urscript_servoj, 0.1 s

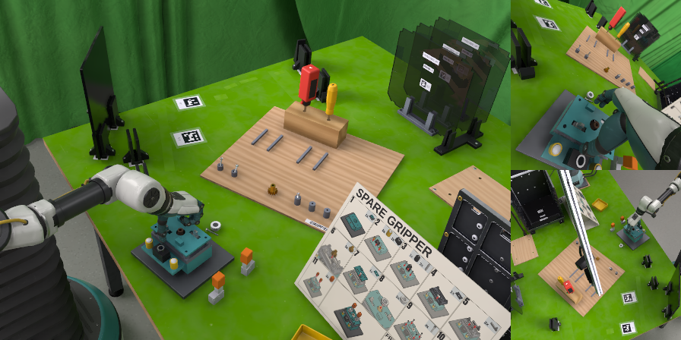R joints -23 47 109 39 -44 7, 357 -407 105, 0 0 -100, 99 15 0, 84, tips 15 -2 124, 23 96 125, 6 96 125, -10 40 66, -21 39 60. Torso joints 455. Base. Camera -92 -1220 1088, 48 58 -66, 78 -62 3
servoj([-0.4008, 0.8288, 1.8997, 0.6775, -0.7647, 0.1306])
rq_move(32)
set_thumb([0.015, -0.002, 0.124])
set_index([0.023, 0.096, 0.125])
set_middle([0.006, 0.096, 0.125])
set_ring([-0.010, 0.040, 0.066])
set_little([-0.021, 0.039, 0.060])
set_torso([0.455])
set_base([0.000, 0.000, 0.0000])

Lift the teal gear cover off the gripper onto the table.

servoj([-0.3887, 0.8032, 1.8825, 0.6742, -0.7679, 0.1042])
rq_move(33)
set_thumb([0.015, -0.003, 0.125])
set_index([0.023, 0.097, 0.125])
set_base([0.000, 0.000, -0.0003])
